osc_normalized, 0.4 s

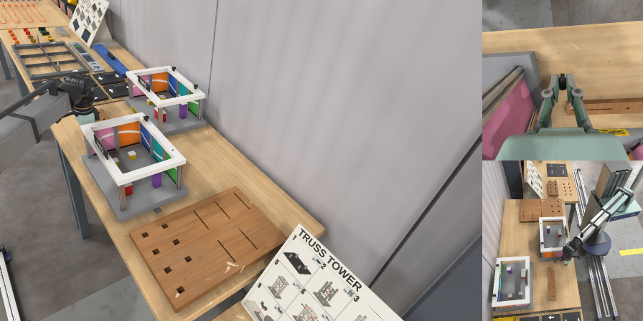R 441 -651 22, 0 0 -100, 98 -22 0, 12. Base. Camera -575 -186 805, 44 -66 -61, -75 -64 15

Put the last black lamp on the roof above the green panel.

[0.000, 0.000, 0.030, 0.000, 0.000, 0.000, 0.88, 0.000, 0.000, 0.000]
